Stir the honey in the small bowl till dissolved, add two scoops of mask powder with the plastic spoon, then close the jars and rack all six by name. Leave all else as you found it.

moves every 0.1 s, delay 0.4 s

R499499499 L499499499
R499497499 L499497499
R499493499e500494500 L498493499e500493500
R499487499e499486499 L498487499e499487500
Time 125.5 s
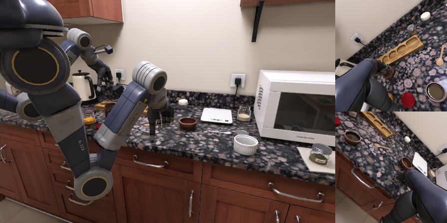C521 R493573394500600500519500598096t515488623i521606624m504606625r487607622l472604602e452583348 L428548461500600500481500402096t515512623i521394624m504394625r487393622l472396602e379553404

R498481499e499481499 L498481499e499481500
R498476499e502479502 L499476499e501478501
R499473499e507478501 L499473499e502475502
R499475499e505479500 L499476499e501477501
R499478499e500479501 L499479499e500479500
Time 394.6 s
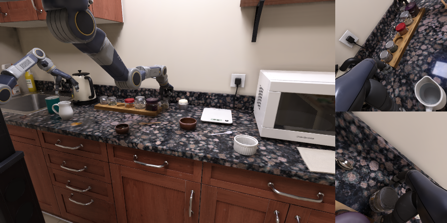C521 R496589544500600500534500594070t515504624i524589626m506589625r490540566l479539560e459536446 L349566517500600497419499441095t515509624i524399625m506398625r490460566l479461560e315549438

Rt500499500i500499500m500500499
Rt502514498i499496499m500496498r500500499l500500499
Rt503529494i498490497m500490496r500500497l501500497
Rt503537490i498483496m500485495
R499497499t503534491m500484495r500500497l501501497
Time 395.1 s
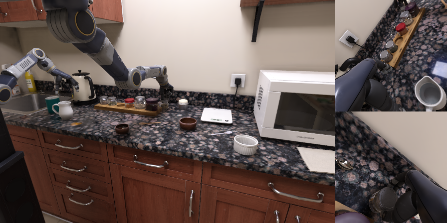C521 R496588544500600501534500594049t514512625i524577626m506575626r490540566l479539560e459536446 L349566517500600497419499441095t515509624i524399625m506398625r490460566l479461560e315549438

R499489499t503536490i498479496m500481495r500500497l501500497
R498479499l500500498
R495468499r500500497l500500498
R492459499500499500500
R487451499r500501497l500501498
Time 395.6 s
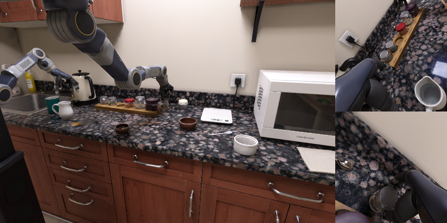C521 R496587544500600500534500594047t515515624i524578625m506576625r490540561l479539555e459536446 L349566517500600497419499441095t515509624i524399625m506398625r490460566l479461560e315549438

R482447499500498500500
R475449499
R468454498499497500500r499501499l500501499
R459463498499496500500
R452475499500496501500
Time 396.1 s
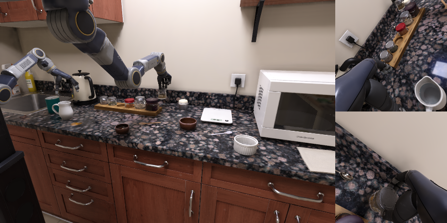C521 R491565544500600501532499595047t515515624i524578625m507576625r490541558l479540553e458535447 L349566517500600497419499441095t515509624i524399625m506398625r490460566l479461560e315549438

R446489499500496501500i498481496r500501499l500501499
R443498498500496500500
R443500498499495500500
R445499499499495500500
R446502499500496500500
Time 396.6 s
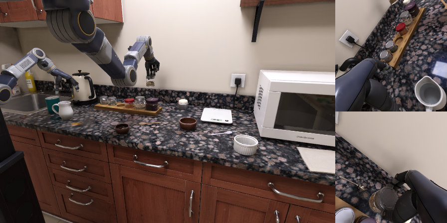C521 R468549544500600501526499596047t515515624i524578625m507576625r490542557l478541551e452535450 L349566517500600497419499441095t515509624i524399625m506398625r490460566l479461560e315549438

R447508499500496501500
R452519500500496501500
R460530500500496500500e489508493
R469539499500497500500e493511490
R477541499
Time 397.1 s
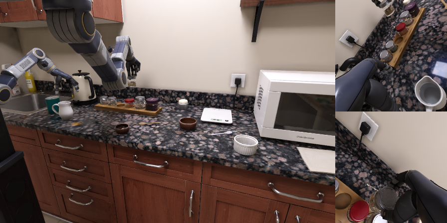C521 R438551544500600500518500598047t515515624i524578625m507576625r490543556l478542551e441538450 L349566517500600497419499441095t515509624i524399625m506398625r490460566l479461560e315549438

R484535499501499501500
R490524499
R495511499500499500500
hold
R500499499
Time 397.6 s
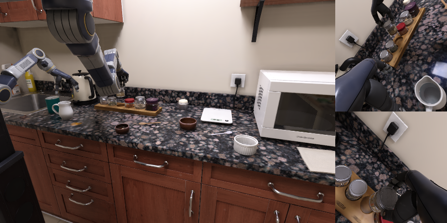C521 R422570544500600500514500599047t515515624i524578625m507576625r490543556l478542551e436543445 L349566517500600497419499441095t515509624i524399625m506398625r490460566l479461560e315549438

Rt504537489
R501501499
R503509500501500499500
R505517500501501497500
R505518499500504497500
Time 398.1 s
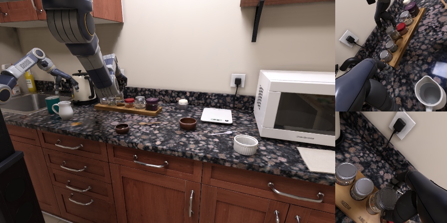C521 R420574544500600500513500599047t515515624i524578625m507576625r490543556l478542551e436544444 L349566517500600497419499441095t515509624i524399625m506398625r490460566l479461560e315549438

R503514499500508498500
R501511499501512499500
R500509499501516500500
R500509498500517500500
R500508498500516500500
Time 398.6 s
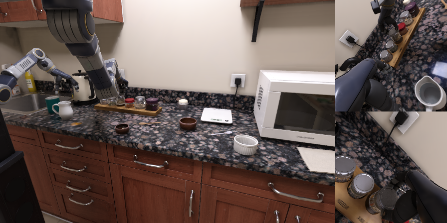C521 R422581545503600500519499598047t515515624i524578625m507576625r490543556l478542551e435545443 L349566517500600497419499441095t515509624i524399625m506398625r490460566l479461560e315549438

R501508499500515500500
R502510499500513500500
R501509499500507500500t506538490
hold
Rt510538489i498484497m499484494
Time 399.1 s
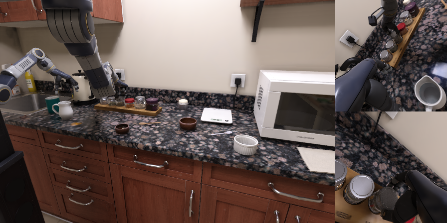C521 R422586544503600500547499588047t514514624i524576625m507575625r490543556l478542551e431543445 L349566517500600498419499441095t515509624i524399625m506398625r490460566l479461560e315549438

R499505500499500500500
R499505500
Rt511539490m499485495
Rt505538490i497482496
hold
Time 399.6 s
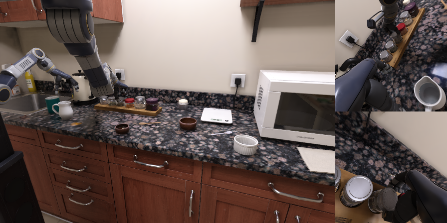C521 R423587544503600500552498585047t512513624i524575625m506574625r490543556l478542551e430543445 L349566517500600498419499441095t515509624i524399625m506398625r490460566l479461560e315549438

R501503498t503525495i499488498m500490497
Rt501506500i501497500m500498500
Rt500499500i501501500m500501500
Rt500498500i500502500m500502500
Rt500497500i500503500m500503500
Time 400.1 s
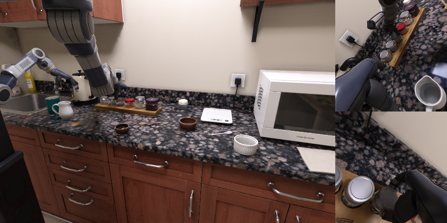C521 R422587544503600500552499585047t517513624i523577625m505574625r490543556l478542551e430543446 L349566517500600498419499441095t515509624i524399625m506398625r490460566l479461560e315549438

Rt500496500i500505500m500506500r500500501l500500501
Rt499490500i500513500m501514500r500500503l500498504
Ri500511500m501513500r500499503l500499503
Rt499495500m501509500r500498507l501498505
Rt499499500l500500503
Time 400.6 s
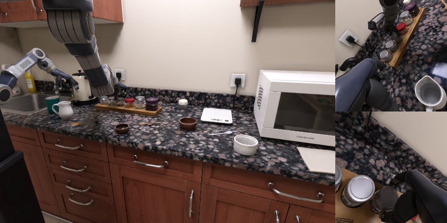C521 R423588544503600499553499585055t517509624i524581625m505578625r490543556l478542551e430543445 L349566518500600497419499441095t515509624i524399625m506398625r490460566l479461560e315549438

R500496499r500500504l500500503
R500485499r500500502l500500502
R500474498r500500502
R499467493
R499467483l501500501
